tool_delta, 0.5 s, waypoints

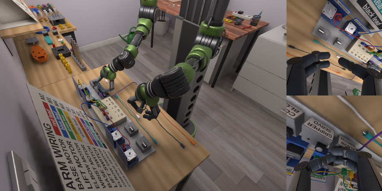R -223 656 702, -35 83 -44, 93 23 -29, 0, tips 0 -5 128, 12 2 129, -12 4 130. L 5 523 434, -15 98 9, -89 -18 42, 17, tips 0 18 130, 12 -17 130, -12 -16 130. Base. Camera 1502, 1 70 72, 100 -2 0

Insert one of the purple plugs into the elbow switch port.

R507503508501500499501t500498499i500503502m500500500 L500500500500500500501t500500500i500500500m500500499 B500500500
